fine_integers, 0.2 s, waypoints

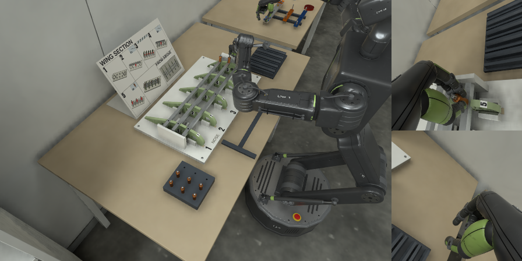R 475 -446 183, 0 1 -100, 100 -1 0, 11, tips 15 28 125, 15 65 126, 7 43 74, -10 40 66, -22 39 60. L 498 -146 93, 5 -5 -100, -43 90 -7, 2, tips 16 -37 123, 25 -54 125, 7 -55 125, -10 -43 56, -22 -42 51. Base. Camera 239 909 884, 26 -56 -78, -90 -43 0
47477,-44628,18306,-22296,-22045,-55,1106,1544,2833,12469,1530,6538,12562,652,4340,7443,-1023,4038,6563,-2157,3906,5971,49791,-14626,9271,-6887,30224,-899,237,1592,-3702,12332,2472,-5417,12503,704,-5462,12486,-1006,-4327,5583,-2180,-4194,5086,0,0,0

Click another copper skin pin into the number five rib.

47470,-44618,18301,-22301,-22051,-44,1099,1526,2811,12468,1492,6543,12556,569,4404,7406,-1029,4031,6544,-2081,3920,5926,49734,-14611,9438,-6887,30239,-896,0,1644,-4861,11931,2275,-4827,12307,606,-4874,12245,-1019,-4354,5560,-2141,-4193,5088,-7,18,1
